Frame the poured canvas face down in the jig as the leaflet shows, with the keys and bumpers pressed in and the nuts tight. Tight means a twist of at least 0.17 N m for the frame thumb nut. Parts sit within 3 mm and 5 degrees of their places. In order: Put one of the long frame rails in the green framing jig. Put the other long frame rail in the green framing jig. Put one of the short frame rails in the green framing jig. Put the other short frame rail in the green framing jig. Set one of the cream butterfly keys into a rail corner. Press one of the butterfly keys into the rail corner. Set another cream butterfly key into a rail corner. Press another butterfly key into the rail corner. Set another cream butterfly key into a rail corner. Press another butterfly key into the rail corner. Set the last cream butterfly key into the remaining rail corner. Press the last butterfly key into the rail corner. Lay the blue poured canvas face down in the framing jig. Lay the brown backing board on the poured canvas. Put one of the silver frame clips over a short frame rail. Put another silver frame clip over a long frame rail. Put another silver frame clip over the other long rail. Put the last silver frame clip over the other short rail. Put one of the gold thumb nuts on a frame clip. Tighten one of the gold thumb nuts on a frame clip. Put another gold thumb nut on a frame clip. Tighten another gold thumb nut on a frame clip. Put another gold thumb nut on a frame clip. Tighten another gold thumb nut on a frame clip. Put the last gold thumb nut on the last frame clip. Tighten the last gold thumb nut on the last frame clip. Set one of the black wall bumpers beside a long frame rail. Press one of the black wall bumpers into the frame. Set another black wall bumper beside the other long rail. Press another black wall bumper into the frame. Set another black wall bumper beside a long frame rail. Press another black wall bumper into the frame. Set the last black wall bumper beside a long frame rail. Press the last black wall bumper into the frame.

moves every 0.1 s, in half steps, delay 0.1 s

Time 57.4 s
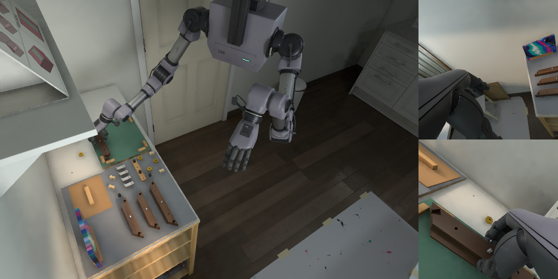C547 R368775490498600497416497446026t515526624i522566625m505566625r488543556l472540551e450703553 L533676398500600500546500589096t515512623i526395624m505394625r484394622l460398603e588691444

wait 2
Rt504529490i499485495m500486494
Rt501510498i500495499m500495499
Rt500499500i500501500m500501500
hold
Ri500501500
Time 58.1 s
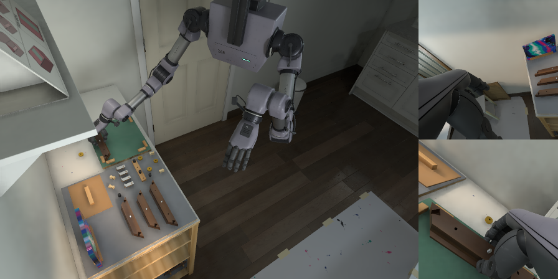C547 R368776490498600497416497446028t515524624i522567625m505567625r488543556l472540551e450703552 L533676398500600500546500589096t515512623i526395624m505394625r484394622l460398603e588691444

Rt500500499i500501500m500501500
Rt500498500i500503500m500503500
Rt500494500i501506500m500507500r500499503l500499502
Ri501506500r500499505l500499504
Rt500497500i500503500r500499505l500499504
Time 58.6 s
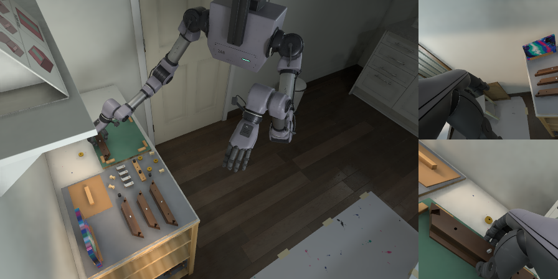C547 R368776490498600497416497446036t515520624i523571625m505571625r488542556l472540551e450703552 L533676398500600500546500589096t515512623i526395624m505394625r484394622l460398603e588691444

Rt500501500i500501500m500501500r500499506l500499505
R500492500t500501500r500499505l500499504
R500480500r500499504l500499503
R498460500
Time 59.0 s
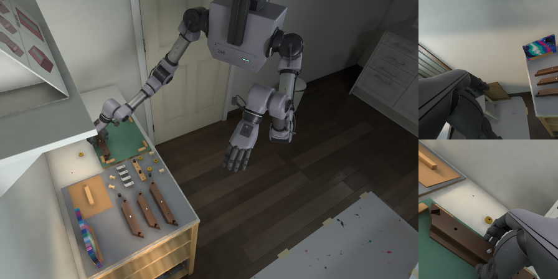C547 R368775490498600497416497446041t515518624i523575625m505575625r489541564l473538558e450703553 L533676398500600500546500589096t515512623i526395624m505394625r484394622l460398603e588691444

R500446500l500500501
R500446500
R502460500
R500480500
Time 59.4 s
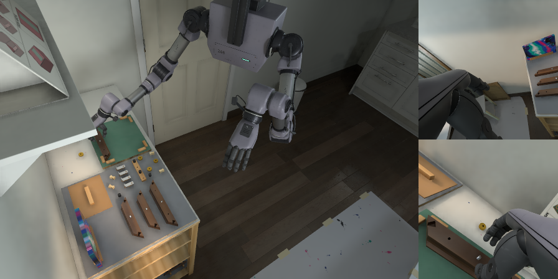C547 R368765490498600497416496446042t515518624i523575625m505575625r489540566l473538559e449702558 L533676398500600500546500589096t515512623i526395624m505394625r484394622l460398603e588691444

R500494500
hold
hold
B500501501
B501508508
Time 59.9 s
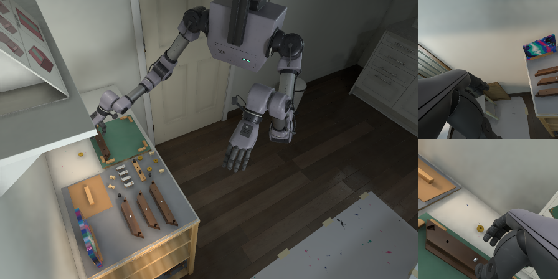C547 R368762490498600497416497446042t515518624i523575625m505575625r489540566l473538559e448702560 L533676398500600500546500589096t515512623i526395624m505394625r484394622l460398603e588691444

B501521520
B501535534
B501547545
B501555553
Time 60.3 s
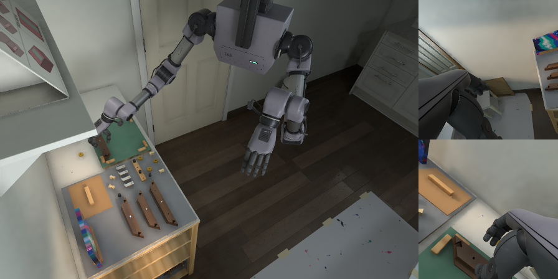C547 R381762472498600497420497440041t515518624i523575625m505575625r489540566l473538559e454701550 L552676392500600500539500592096t515512623i526395624m505394625r484394622l460398603e600691442

B500560558
B500560558
B500556554
B501548547
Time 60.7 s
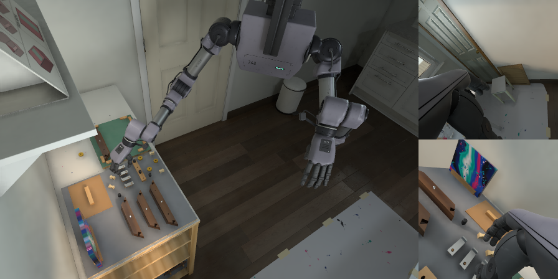C547 R413762437499600497430497429041t515518624i523575625m505575625r489540566l473538559e475702523 L594676385500600500525500597096t515512623i526395624m505394625r484394622l460398603e637691442

B501537536
B501524524
B500510510
hold
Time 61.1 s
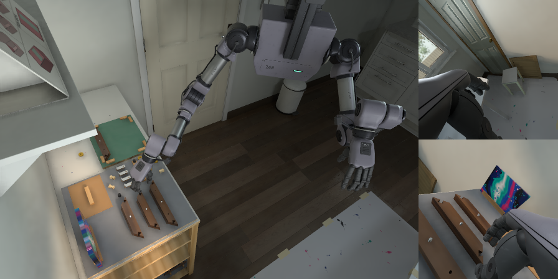C547 R442763414499600497439497421041t515518624i523575625m505575625r489540566l473538559e493702508 L628676383500600500514500599096t515512623i526395624m505394625r484394622l460398603e663691445

hold
hold
hold
hold
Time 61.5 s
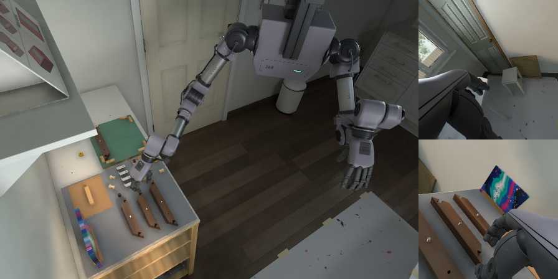C547 R441762415499600497439497421041t515518624i523575625m505575625r489540566l473538559e493702508 L626676384500600500514500599096t515512623i526395624m505394625r484394622l460398603e663691445

hold
R513496491500506500500t500497500i500504500m500504500
R528492481500514500500t500495500i501506500m500505500
R553492467500524500500
R570500461500532502500i500502500m500502500
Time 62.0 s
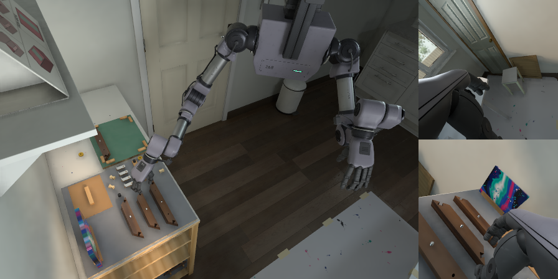C547 R444761413499600497435497424047t515516624i523578625m505578625r489540566l473538559e495703506 L626676384500600500514500599096t515512623i526395624m505394625r484394622l460398603e663691445

R576516458500532502500
R567532463502530500500
R548534473502522500500
R532530483500514500500
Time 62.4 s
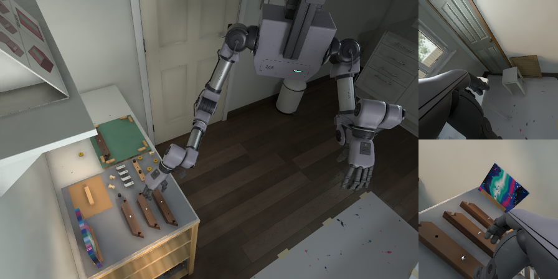C547 R458764405498600498419497441052t515514624i524580625m505580625r489540566l473538559e511707496 L627676384500600500514500599096t515512623i526395624m505394625r484394622l460398603e663691445

R514518495
R504506500500502500500
hold
hold
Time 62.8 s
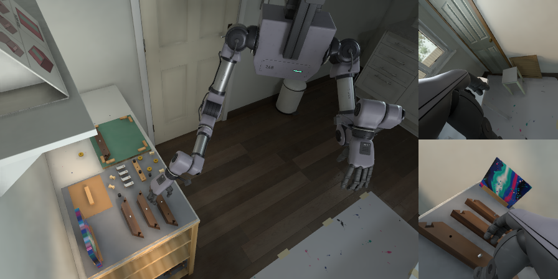C547 R463769403497600498415497447052t515514624i524580625m505580625r489540566l473538559e515707492 L627676384500600500514500599096t515512623i526395624m505394625r484394622l460398603e663691445

hold
hold
R498500500
R496500500
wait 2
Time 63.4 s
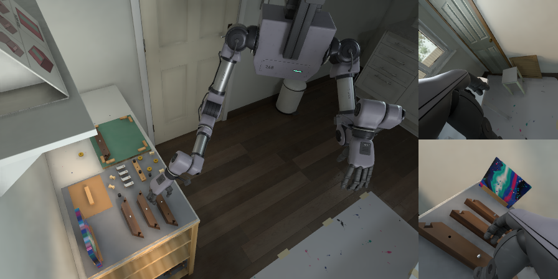C547 R462769403498600498415497447052t515514624i524580625m505580625r489540566l473538559e515707492 L627676384500600500514500599096t515512623i526395624m505394625r484394622l460398603e663691445

hold
R502512500
R502524500
R502536500500502502500
R500538500
